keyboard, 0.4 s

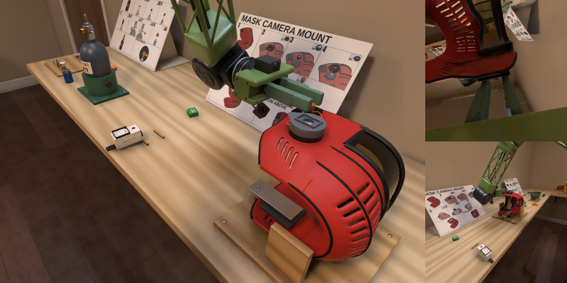R 173 221 412, 66 0 -75, 75 1 66, 23. Camera 462, 0 59 81, 100 -1 0

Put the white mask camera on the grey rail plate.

> a2 r2 w3 x1
